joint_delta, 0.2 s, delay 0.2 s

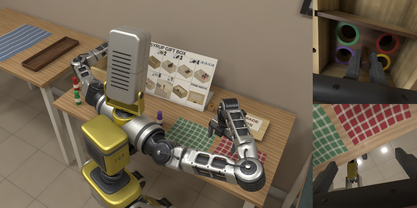R joints 138 71 -121 128 -70 93 -126, 320 -278 191, 0 0 -100, 0 -100 0, 110. L joints 63 75 -55 79 82 -98 108, 423 518 97, 0 0 -100, 96 28 0, 17. Torso joints 349. Base. Camera -434 -689 1150, 50 54 -67, 73 -68 0

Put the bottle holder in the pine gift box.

R500501500500500500500500 L470503493500502537499483 B500500500
